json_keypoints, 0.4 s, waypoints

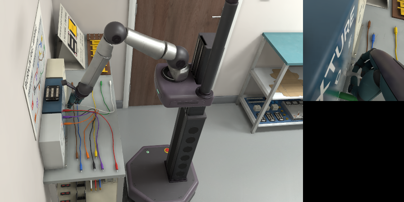R 616 -59 52, 46 19 -87, -7 -96 -26, 0, tips 15 37 106, 19 57 108, 7 45 63, -10 43 56, -22 42 51. Base. Camera 495 1208 1295, -20 -70 -68, -98 17 11
{"arm": {"points": [560.6, -82.4, 155.3, 616.8, -49.4, 54.1, 615.3, -68.7, 49.0], "thumb": [15.3, 36.6, 105.5], "index": [18.6, 56.9, 108.1], "middle": [6.6, 45.4, 62.6], "ring": [-10.0, 43.3, 56.3], "little": [-21.7, 41.5, 51.3]}, "base": [0.0, 0.0, 0.000]}

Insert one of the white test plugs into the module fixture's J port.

{"arm": {"points": [560.2, -84.0, 154.2, 616.8, -49.2, 53.6, 615.2, -71.5, 47.6], "thumb": [15.3, 33.3, 105.6], "index": [18.4, 59.9, 108.0], "middle": [6.6, 45.4, 62.5], "ring": [-10.0, 43.5, 55.9], "little": [-22.0, 41.5, 51.6]}, "base": [0.1, 0.0, 0.000]}
